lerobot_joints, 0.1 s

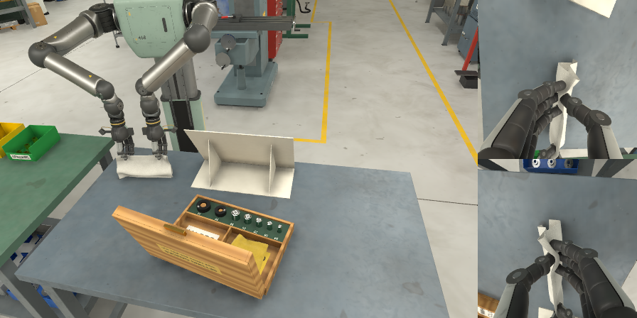R joints 83 29 -114 104 -62 -22 -17, 490 -129 90, 17 0 -99, -99 0 -17, 0, tips 0 -10 144, 23 -3 145, 0 7 147, -23 0 145. L joints 92 7 -126 96 -54 -12 -2, 490 25 90, 16 0 -99, 99 0 16, 0, tips 0 13 144, 23 4 145, 0 -3 148, -23 4 145. Torso joints 908. Base. Camera 1614 489 919, -79 -8 -61, -5 100 -7
{"right_j1.pos": 82.9, "right_j2.pos": 28.8, "right_j3.pos": -114.0, "right_j4.pos": 103.7, "right_j5.pos": -61.8, "right_j6.pos": -21.7, "right_j7.pos": -17.3, "right_grip.pos": 0, "right_thumb_x.pos": 0.0, "right_thumb_y.pos": -10.0, "right_thumb_z.pos": 144.4, "right_index_x.pos": 23.0, "right_index_y.pos": -2.5, "right_index_z.pos": 144.7, "right_middle_x.pos": 0.0, "right_middle_y.pos": 6.6, "right_middle_z.pos": 147.4, "right_ring_x.pos": -23.0, "right_ring_y.pos": -0.2, "right_ring_z.pos": 144.8, "left_j1.pos": 91.6, "left_j2.pos": 6.9, "left_j3.pos": -126.0, "left_j4.pos": 96.4, "left_j5.pos": -53.9, "left_j6.pos": -11.8, "left_j7.pos": -1.7, "left_grip.pos": 0, "left_thumb_x.pos": 0.0, "left_thumb_y.pos": 13.0, "left_thumb_z.pos": 144.3, "left_index_x.pos": 23.0, "left_index_y.pos": 3.8, "left_index_z.pos": 144.7, "left_middle_x.pos": 0.0, "left_middle_y.pos": -3.3, "left_middle_z.pos": 148.0, "left_ring_x.pos": -23.0, "left_ring_y.pos": 3.9, "left_ring_z.pos": 145.2, "t1.pos": 908.5, "forward.pos": 0.0, "left.pos": 0.0, "turn_left.pos": 0.0}

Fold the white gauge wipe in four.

{"right_j1.pos": 81.6, "right_j2.pos": 29.4, "right_j3.pos": -115.0, "right_j4.pos": 106.3, "right_j5.pos": -60.2, "right_j6.pos": -26.7, "right_j7.pos": -16.1, "right_grip.pos": 0, "right_thumb_x.pos": 0.0, "right_thumb_y.pos": -2.3, "right_thumb_z.pos": 141.0, "right_index_x.pos": 23.0, "right_index_y.pos": -2.8, "right_index_z.pos": 144.6, "right_middle_x.pos": 0.0, "right_middle_y.pos": -1.5, "right_middle_z.pos": 144.2, "right_ring_x.pos": -23.0, "right_ring_y.pos": -0.8, "right_ring_z.pos": 144.5, "left_j1.pos": 90.5, "left_j2.pos": 6.6, "left_j3.pos": -126.9, "left_j4.pos": 99.1, "left_j5.pos": -53.7, "left_j6.pos": -17.0, "left_j7.pos": 0.8, "left_grip.pos": 0, "left_thumb_x.pos": 0.0, "left_thumb_y.pos": 6.0, "left_thumb_z.pos": 141.4, "left_index_x.pos": 23.0, "left_index_y.pos": 4.1, "left_index_z.pos": 144.5, "left_middle_x.pos": 0.0, "left_middle_y.pos": 4.2, "left_middle_z.pos": 145.0, "left_ring_x.pos": -23.0, "left_ring_y.pos": 4.6, "left_ring_z.pos": 144.9, "t1.pos": 908.4, "forward.pos": -0.1, "left.pos": -0.1, "turn_left.pos": 0.0}
